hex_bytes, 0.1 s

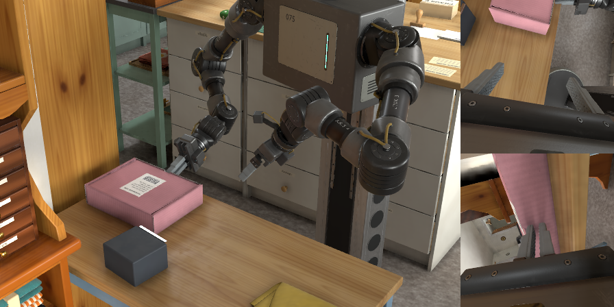R -180 1064 1844, -57 34 -75, 21 94 27, 9. L 69 901 1598, -47 80 37, 61 0 79, 110. Base. Camera 1109, 0 47 88, 100 0 0

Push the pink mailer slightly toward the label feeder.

7F77EB7C8800800800EA4800800800800800800000800800800
